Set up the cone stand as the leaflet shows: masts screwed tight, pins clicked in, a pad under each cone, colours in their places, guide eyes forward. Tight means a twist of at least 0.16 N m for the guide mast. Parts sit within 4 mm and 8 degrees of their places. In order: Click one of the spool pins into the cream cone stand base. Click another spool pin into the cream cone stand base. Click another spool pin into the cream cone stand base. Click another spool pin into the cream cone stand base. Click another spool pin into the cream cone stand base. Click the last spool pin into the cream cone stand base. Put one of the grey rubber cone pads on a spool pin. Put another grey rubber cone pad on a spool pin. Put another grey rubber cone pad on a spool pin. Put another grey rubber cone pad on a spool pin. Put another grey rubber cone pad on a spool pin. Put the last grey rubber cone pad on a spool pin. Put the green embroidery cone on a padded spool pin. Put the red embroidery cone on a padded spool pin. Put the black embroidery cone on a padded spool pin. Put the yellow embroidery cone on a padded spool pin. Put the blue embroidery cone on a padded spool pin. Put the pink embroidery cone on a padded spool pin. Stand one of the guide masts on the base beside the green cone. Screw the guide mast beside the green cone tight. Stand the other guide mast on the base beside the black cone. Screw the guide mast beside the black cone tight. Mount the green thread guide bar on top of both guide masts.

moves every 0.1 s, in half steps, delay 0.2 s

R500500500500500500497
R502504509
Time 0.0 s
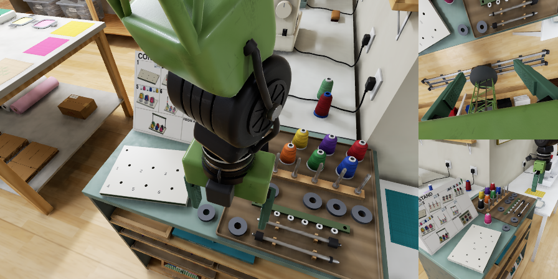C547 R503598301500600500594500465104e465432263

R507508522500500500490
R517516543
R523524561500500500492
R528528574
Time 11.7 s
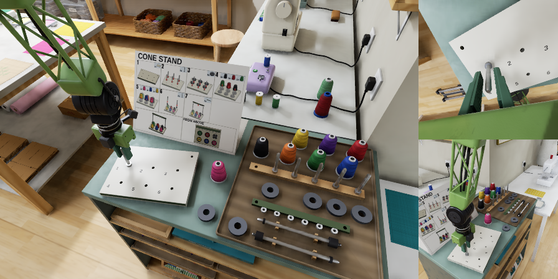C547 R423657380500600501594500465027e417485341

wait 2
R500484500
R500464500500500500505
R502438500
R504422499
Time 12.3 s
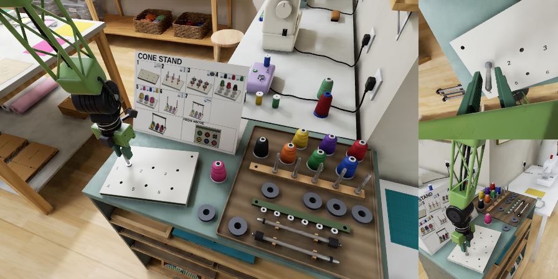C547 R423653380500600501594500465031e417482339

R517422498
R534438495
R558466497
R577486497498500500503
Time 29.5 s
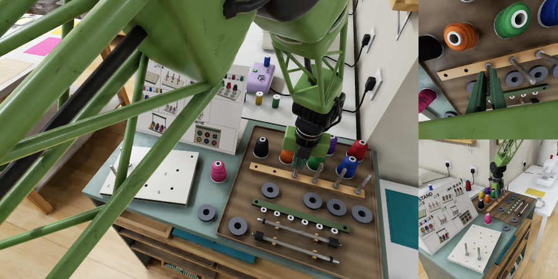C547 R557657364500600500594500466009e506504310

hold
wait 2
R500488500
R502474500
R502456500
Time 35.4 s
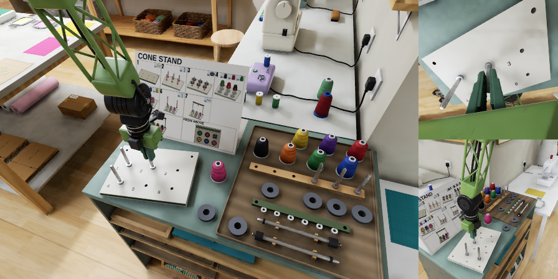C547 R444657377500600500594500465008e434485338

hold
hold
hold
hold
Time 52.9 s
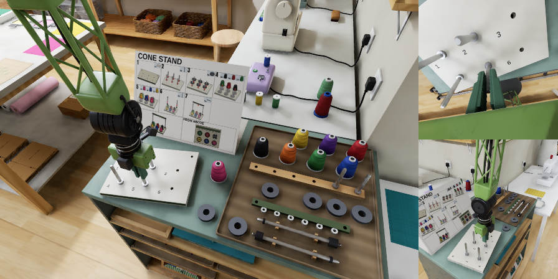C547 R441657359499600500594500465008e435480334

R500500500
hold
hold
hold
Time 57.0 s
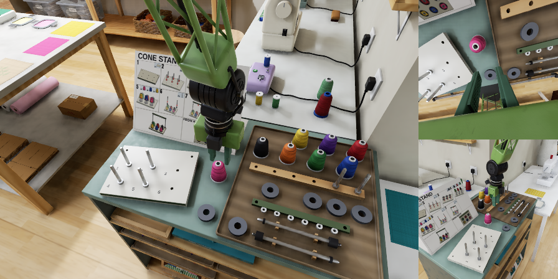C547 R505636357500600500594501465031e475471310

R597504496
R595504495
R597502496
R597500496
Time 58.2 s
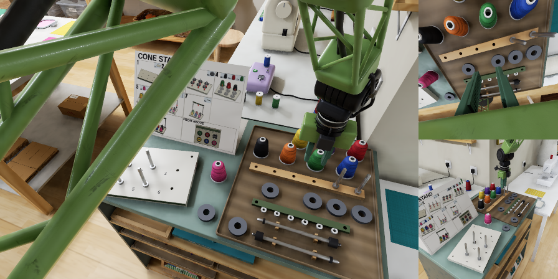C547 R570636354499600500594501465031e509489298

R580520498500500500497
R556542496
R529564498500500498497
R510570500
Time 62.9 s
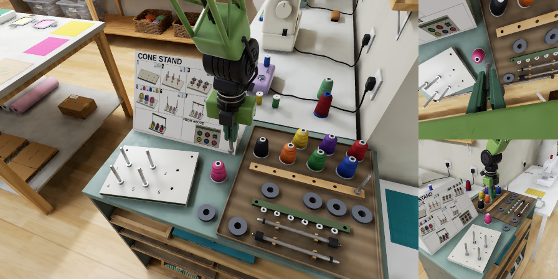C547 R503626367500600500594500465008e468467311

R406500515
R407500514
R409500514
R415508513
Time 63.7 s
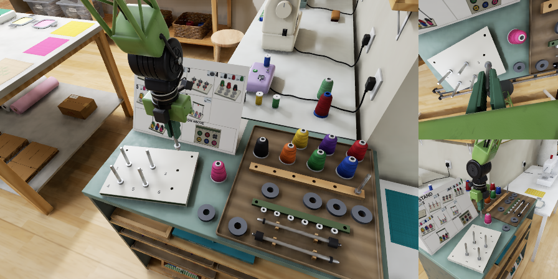C547 R466630373500600500594500465008e446467320

R498572500
R500562500
R500546500
R500532500
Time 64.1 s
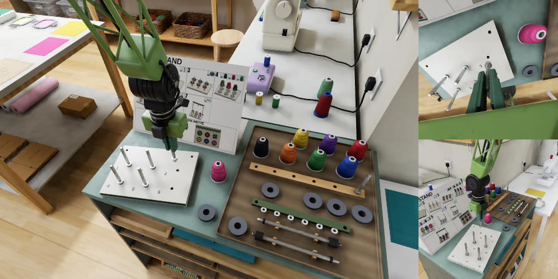C547 R464645373500600500594500465008e448477328

R500516500
hold
hold
R500500500
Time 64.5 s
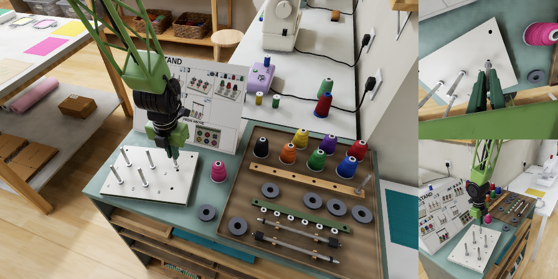C547 R464651373500600500594500465008e449481330

R500506500
R500510500
R500512500
R500512500
R500512500
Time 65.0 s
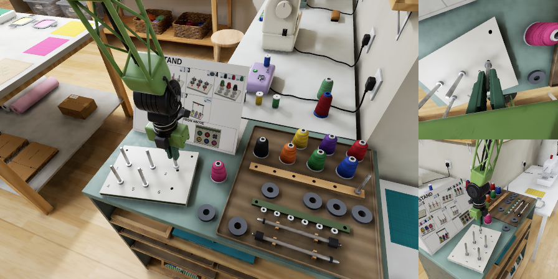C547 R464652373500600500594500465008e449482331

R500512500
R500512500
R500512500
R500514500
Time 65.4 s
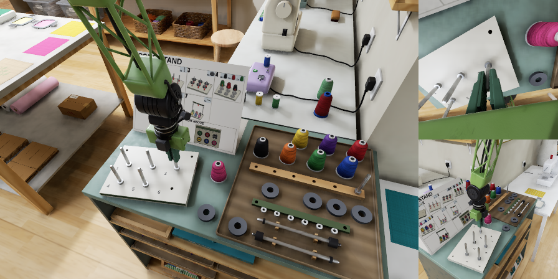C547 R464655373500600500594500465008e450484332

R500516502
R500518502
R498518502
R500500500
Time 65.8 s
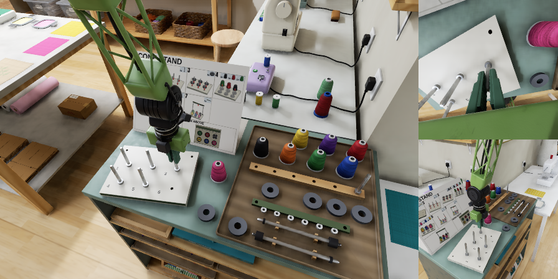C547 R464656373500600500594500465008e450485333

hold
hold
hold
hold
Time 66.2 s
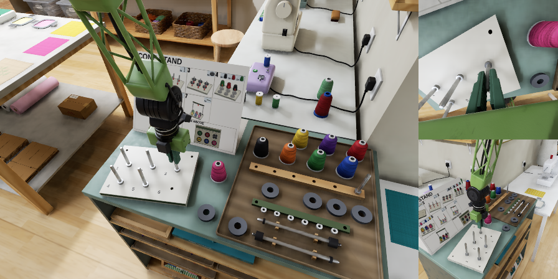C547 R464656373500600500594500465008e450485333

hold
R500498502
R500496502
hold
hold
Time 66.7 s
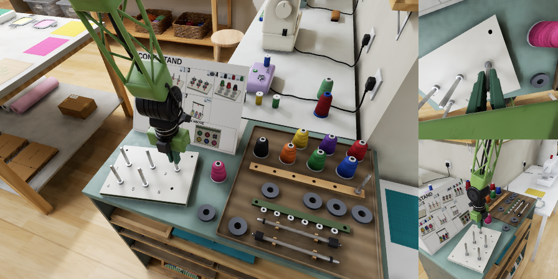C547 R464656373500600500594500465008e450485333

hold
R500498502502500500518
R500500500
hold
R500502500
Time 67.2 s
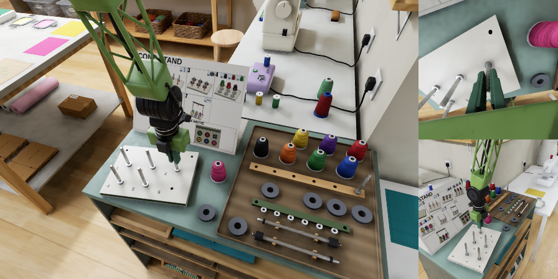C547 R464656373500600500594500465019e450485333

hold
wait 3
R500488500
R500474500500500500504
R498456500
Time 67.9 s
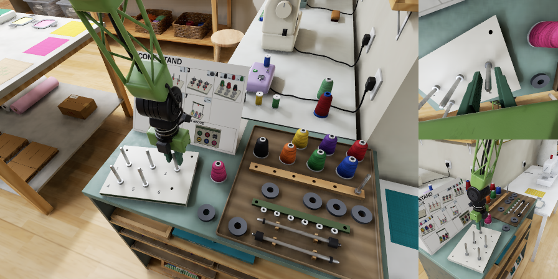C547 R464656373500600501594500465027e450485333

R500446500
R504436499
R513432497
R534446493
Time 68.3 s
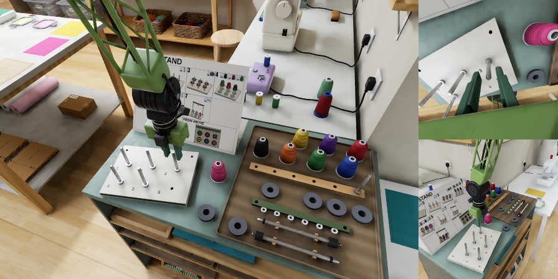C547 R464647373500600501594500465031e448476327

R558466491
R577486487
R588496485
R591502486
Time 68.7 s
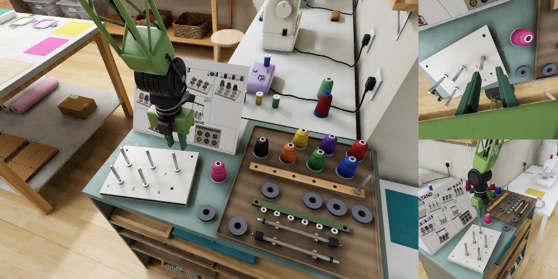C547 R473637371500600501594500465031e454471321

R591504488
R590502484
R592498482
R594500483
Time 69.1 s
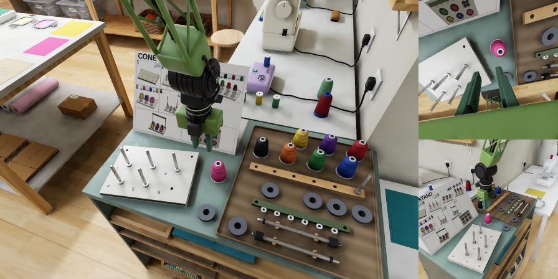C547 R492637368500600501594501465031e467473316

R592502484
R590504482
R591502480
R591502478
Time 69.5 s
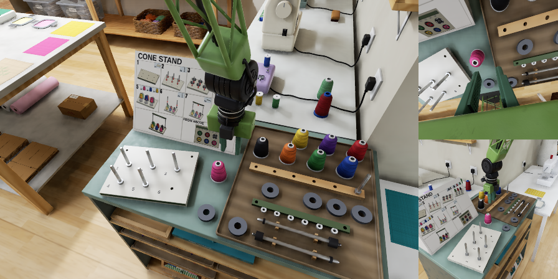C547 R512637365500600501594501465031e480476312

R592502482
R590502482
R590500482
R590500484
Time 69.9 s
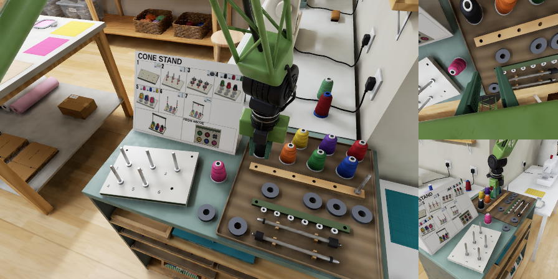C547 R532637360500600500594501465031e492480306

R590502484
R592502484
R592500484
R592502482
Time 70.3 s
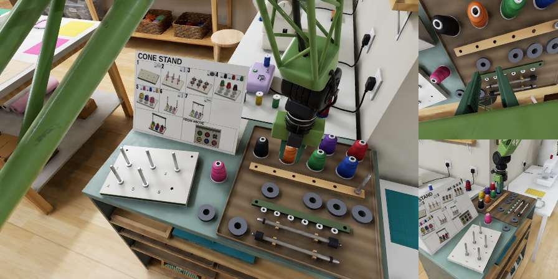C547 R551638357500600500594501465031e502485301

R593504480
R595500481
R596498483
R596502485
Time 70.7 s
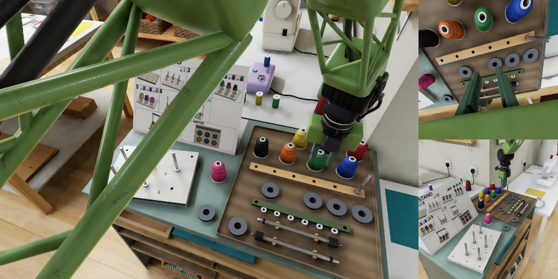C547 R571638353499600500594501465031e513492296

R594504485
R582512484
R569520487500500498496
R543544491
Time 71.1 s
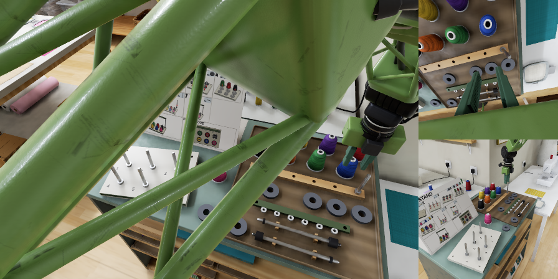C547 R591638349499600500594501465031e523502292

R524562495500500500495
R506568499
R502560502
R498546502500500498500
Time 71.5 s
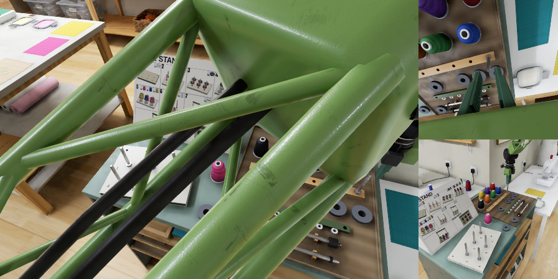C547 R600650348499600500594501465025e529513293

R500532500
R500518500
R500506500500500500503
hold
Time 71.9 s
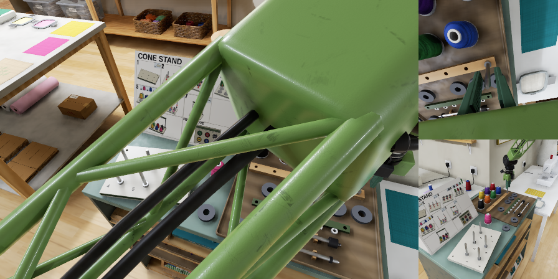C547 R599657348500600500594500465025e530518294

hold
R500500500500500500496
hold
hold
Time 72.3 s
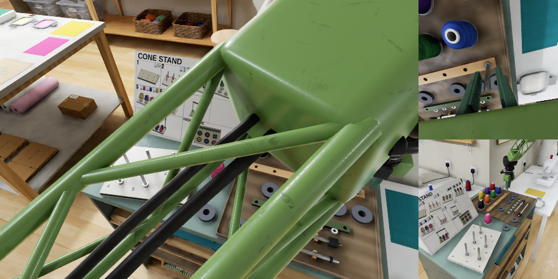C547 R599657348500600500594500465028e530518294

hold
R500500500500500500476
hold
hold
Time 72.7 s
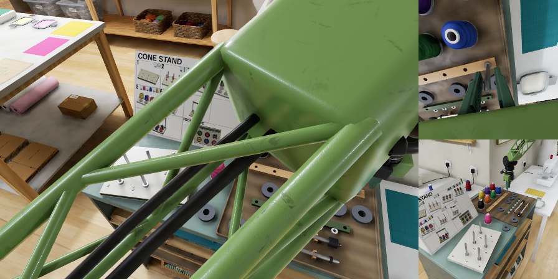C547 R599657348500600500594500465017e530518294

hold
hold
hold
hold
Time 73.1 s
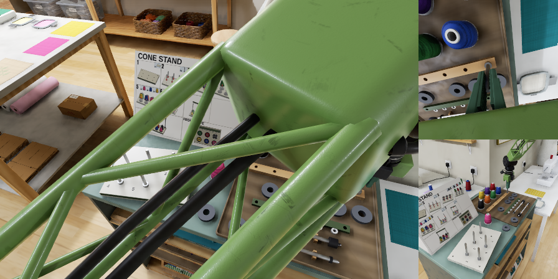C547 R599657348500600500594500465008e530518294

hold
R500488500
R500472500
R500454500
R500442500
R500424502
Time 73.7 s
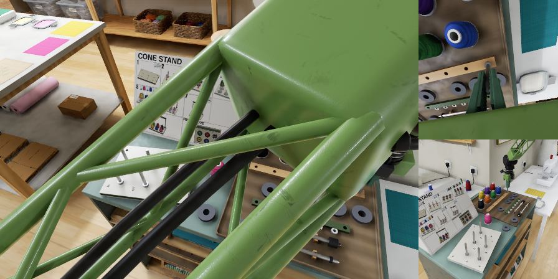C547 R599652348500600500594500465008e529514293

R500412502
R496410501
R487420501
R464438504
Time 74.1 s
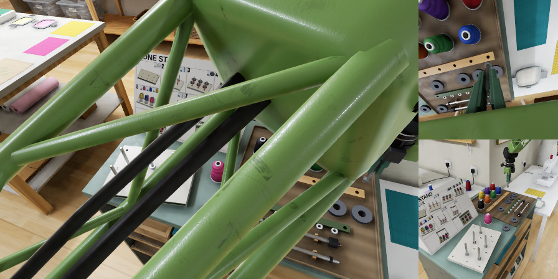C547 R599637348500600501594500465008e525502290

R437462506
R419484506
R408496506
R403502504
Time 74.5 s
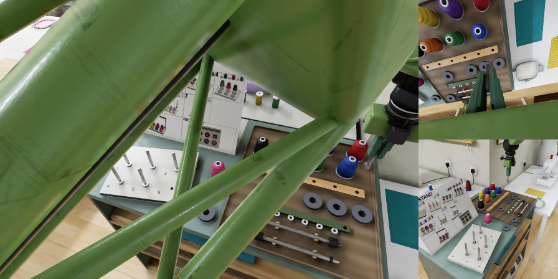C547 R590626349500600501594500465008e517490290

R403500504
R403500502
R405500501
R407500501
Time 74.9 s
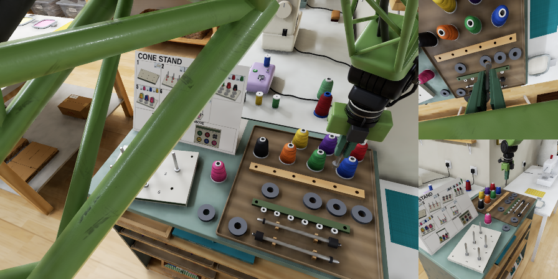C547 R569626350500600501594500465008e506481293

R409498502
R407498503
R405498505
R402498506
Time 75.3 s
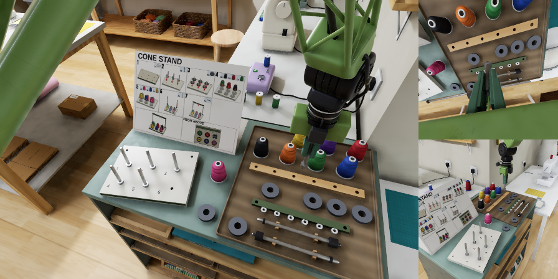C547 R547626350500600501594500465008e496473296

R402498508
R400498508
R398498505
R400498506
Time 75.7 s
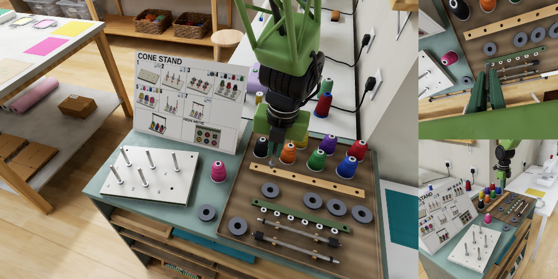C547 R525625352500600500594500465008e484467300

R402500506
R402504506
R404504507
R404502507
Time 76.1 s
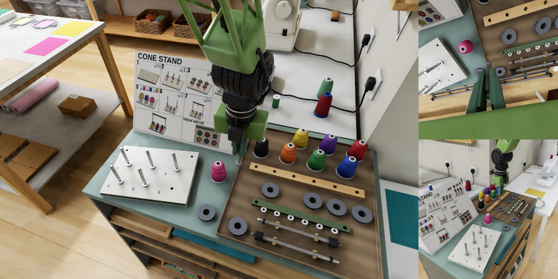C547 R504626353500600500594500465008e472462304

R404502507
R403502504
R403502502
R405504503
